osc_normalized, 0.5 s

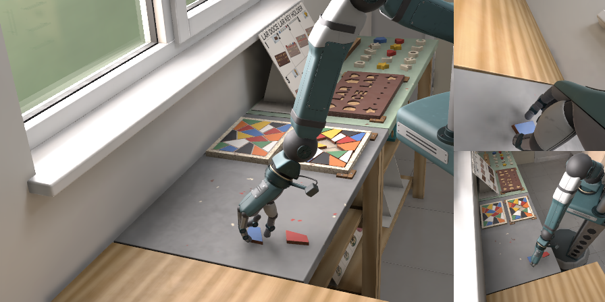R 163 533 21, 11 -3 -99, 6 100 -2, 16, tips 15 25 124, 15 69 125, 7 43 74. Base. Camera -1030 974 866, 85 -28 -44, -34 -94 -8

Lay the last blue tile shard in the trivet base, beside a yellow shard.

[0.028, 0.017, -0.026, 0.016, 0.064, -0.110, 0.66, 0.000, 0.000, 0.000, 0.000, 0.000, 0.000, 0.000, 0.000, 0.000, 0.000, 0.000, 0.000]
